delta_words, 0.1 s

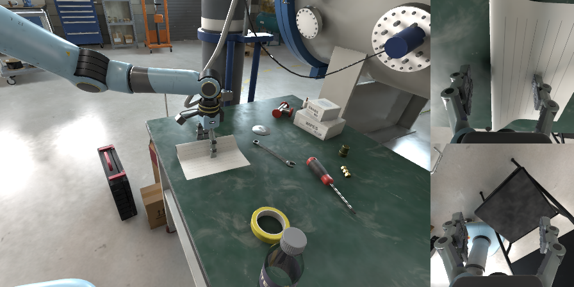R -123 394 -260, 0 100 0, -35 0 -94, 104. L -14 455 620, -2 100 5, 36 5 -93, 90. Camera 1222, 2 58 82, 100 -3 0

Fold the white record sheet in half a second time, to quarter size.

R right 0 L left 2 up 12 away 6 open 1
